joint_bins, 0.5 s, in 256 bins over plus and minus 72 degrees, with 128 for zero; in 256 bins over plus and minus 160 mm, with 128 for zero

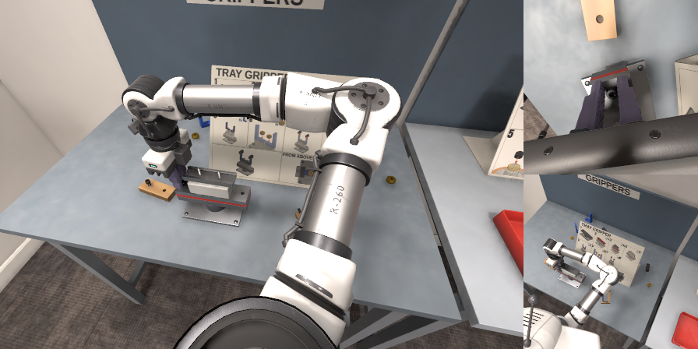R joints 36 107 -87 114 -74 86 7, 650 170 83, 0 -1 -100, 94 -33 0, 17. Torso joints 587. Base. Camera 249 -5 527, 67 -5 -74, -7 -100 0

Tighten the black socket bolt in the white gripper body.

128 123 131 129 125 133 75 0 128 128 128 128
